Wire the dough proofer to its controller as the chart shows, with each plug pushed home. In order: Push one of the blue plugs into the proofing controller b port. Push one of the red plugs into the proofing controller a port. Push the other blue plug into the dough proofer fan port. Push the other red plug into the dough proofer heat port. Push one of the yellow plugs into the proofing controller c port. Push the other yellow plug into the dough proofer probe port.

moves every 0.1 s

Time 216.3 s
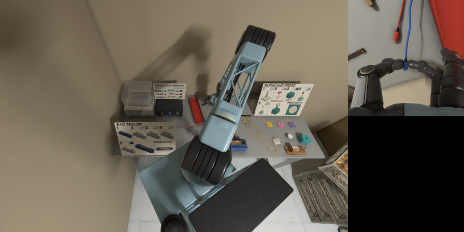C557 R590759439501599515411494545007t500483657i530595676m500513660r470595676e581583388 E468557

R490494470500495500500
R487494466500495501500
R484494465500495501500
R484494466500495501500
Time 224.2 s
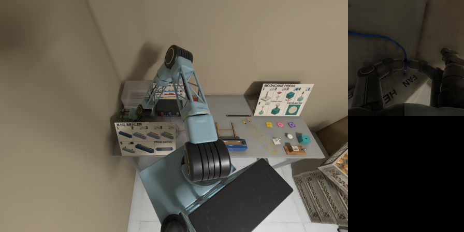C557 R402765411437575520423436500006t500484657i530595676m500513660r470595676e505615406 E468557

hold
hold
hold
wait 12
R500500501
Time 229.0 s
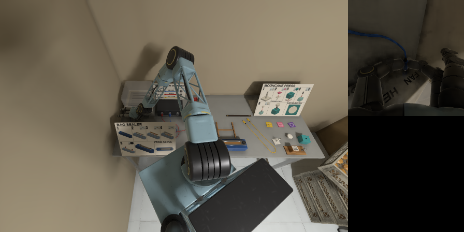C557 R402766415437575520424435501006t500484657i530595676m500513660r470595676e507617407 E468557

R500499502
R500499502
R500499502
R500500502
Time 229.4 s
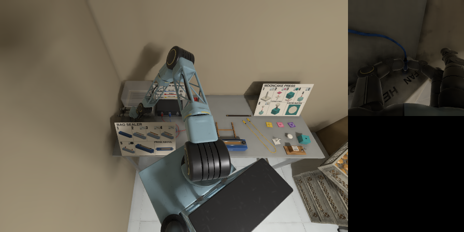C557 R402766416437575520424435501006t500484657i530595676m500513660r470595676e507616407 E468557

R500500503
R500500503
R500500503
R500500503
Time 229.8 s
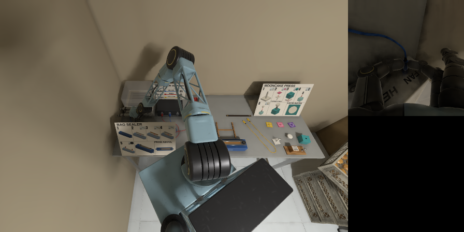C557 R402766417437575520424435501006t500484657i530595676m500513660r470595676e507617407 E468557

R500500500t500506497m500492497
hold
hold
hold
hold
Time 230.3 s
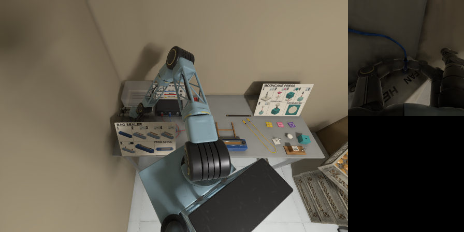C557 R402766416437575520424435501006t500484658i530595676m500513660r470595676e507617407 E468557

hold
hold
R500499500
R501499500
R501499501
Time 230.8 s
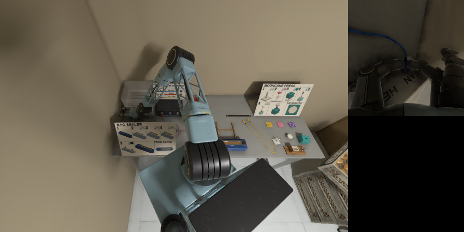C557 R402766416437575520424435501006t500484658i530595676m500513660r470595676e507616407 E468557

R501499501
hold
R501498502
hold
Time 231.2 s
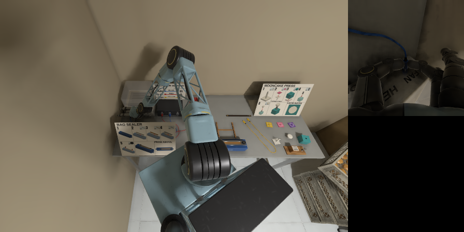C557 R402766417437575520424435501006t500484658i530595676m500513660r470595676e508616407 E468557

R500498503
R500499504
hold
R500500500
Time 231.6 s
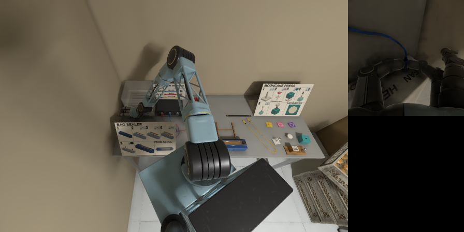C557 R402765417437575520424435501006t500484658i530595676m500513660r470595676e508616407 E468557

hold
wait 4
Rt500505497m500494496
Rt500502499m500498499
Rt500499500m500501500
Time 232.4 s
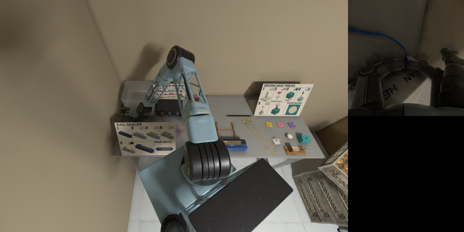C557 R402765417437575520424435501006t500484658i530595676m500513660r470595676e508616407 E468557

hold
Rt500498500m500501500
Rm500501500
Rt500496500m500503500
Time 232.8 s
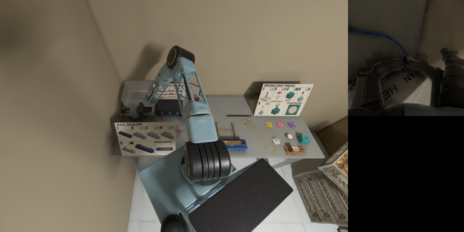C557 R402765417437575520424435501009t500482658i530595676m500514661r470595676e508616407 E468557

Rt500496500i500510495m500505500r500509496
Ri500519490r500513493
Ri500520488r500523486
Ri500514490r500519487
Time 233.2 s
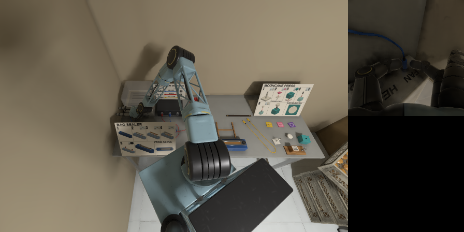C557 R402765417437575520424435501017t500479658i530614666m500519661r470614666e508616407 E468557

Ri500510492r500514489
Ri500511491r500507494
R500500499r500505496
R500500498
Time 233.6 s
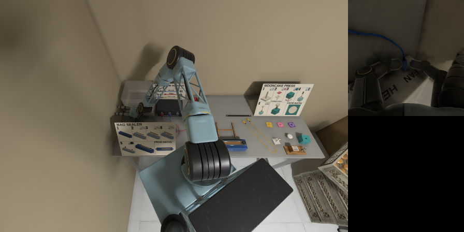C557 R402765417437575520424435501017t500478658i530624658m500519661r470625657e508616407 E468557

R500500497
R500500496
R499500495
R499500495
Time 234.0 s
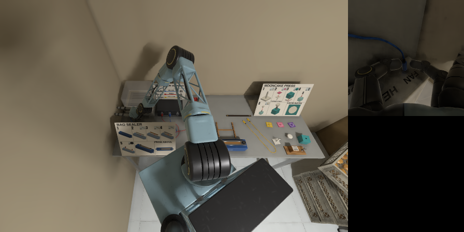C557 R402765415437575520424435501017t500478658i530625657m500519661r470625657e507616407 E468557

R499501495
R500502496501500501500
R500503496502499502500
R500504497
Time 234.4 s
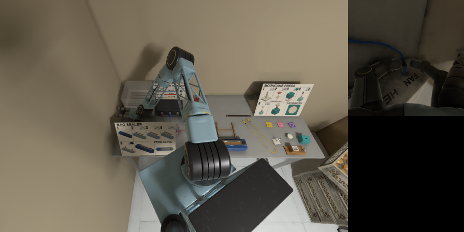C557 R402766414436573521425434500017t500478658i530625657m500519661r470625657e507617407 E468557

R500503498501500502500
R499502498
R500501499
hold
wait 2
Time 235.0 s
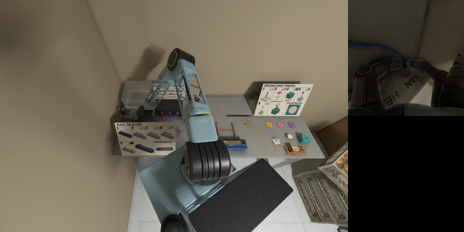C557 R402767413435572522426433499017t500478658i530625657m500519661r470625657e509619407 E468557

hold
R500500501
R500501501
R499501501
R499502501
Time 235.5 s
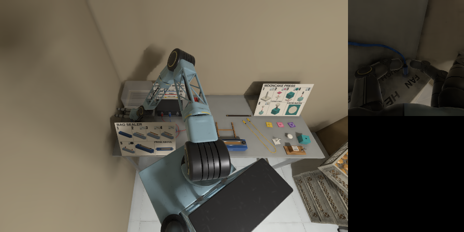C557 R401768413435572522426433499017t500478658i530625657m500519661r470625657e509620407 E468557

hold
R499501501
hold
R499500500
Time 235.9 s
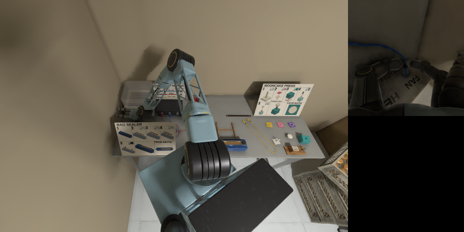C557 R401768414435572522426433499017t500478658i530625657m500519661r470625657e508620407 E468557

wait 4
Rt500504500m500496499
Rt500505500m500494499
hold
Rt500504500m500495500
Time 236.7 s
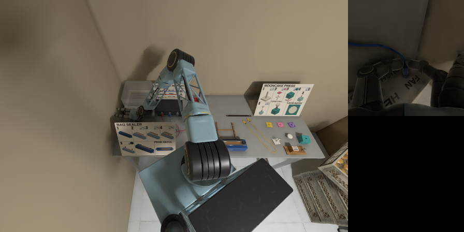C557 R401768414435572522426433499009t500482658i530625657m500514660r470625657e508620407 E468557

Rt500503500m500495500
Rt500503500m500495500
Rt500499500m500499500
Rt500504498i500498501m500493496r500498502
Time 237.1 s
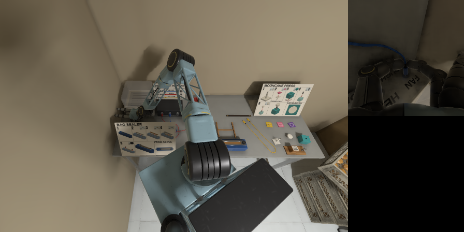C557 R401768414435572522426433499004t500484658i530625657m500511661r470625657e508620407 E468557

Rt500509495i500495505m500486492r500495505
Rt500512493i500493506m500481488r500491507
Rt500512493i500492506r500492507
Rt500510494i500492506m500484490r500492506
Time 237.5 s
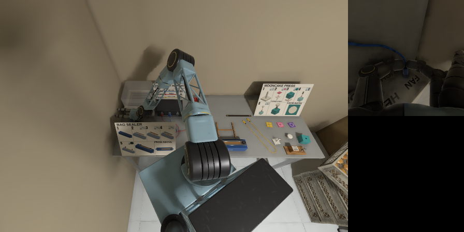C557 R401768414435572522426433499000t500486657i530617663m500509659r470617664e508620407 E468557

Rt500506497i500492506m500489494r500492506
Rt500505498i500492505m500491496r500492505
Ri500492505m500491495r500492505
Rt500506497i500492505r500493504
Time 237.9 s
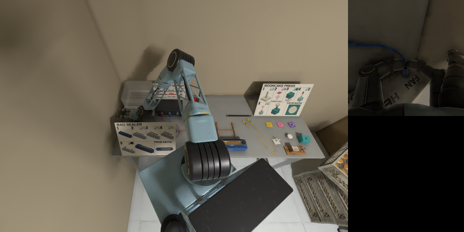C557 R401768414435572522426433499001t500485657i530607670m500509660r470607670e508620407 E468557

Ri500492505m500490495r500493504
hold
Rr500495502
hold
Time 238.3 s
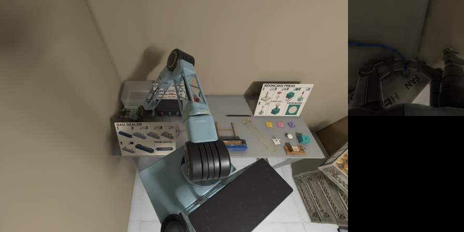C557 R401768414435572522426433499001t500485657i530599675m500509660r470598675e508620407 E468557

Rr500497501
Rr500496502
R500499500
R500498501
hold
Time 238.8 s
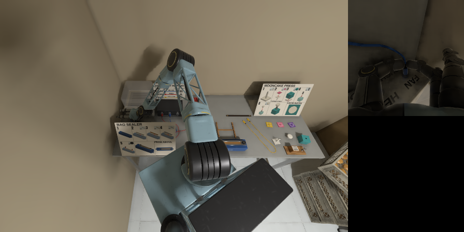C557 R401768414435572522426433499001t500485657i530599675m500509660r470594677e508620407 E468557

R500498502
Rt500507496m500488493
R500498502t500509496m500486492
R500498503t500510495m500484491
